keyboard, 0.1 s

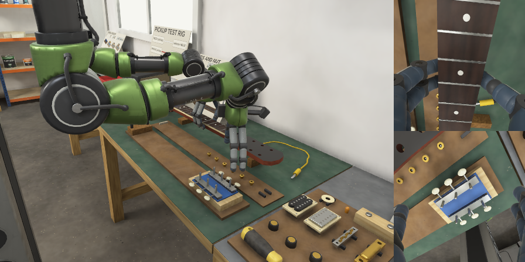R 103 363 666, 0 100 0, 8 0 -100, 126, tips 0 -75 146, 12 74 147, -12 74 147. L 47 402 953, 1 100 0, 82 -1 58, 39, tips 0 29 145, 12 -28 146, -12 -27 146. Base. Camera 505, 1 42 91, 100 -2 0

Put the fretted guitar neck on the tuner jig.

L> a17 r1 s13 x15
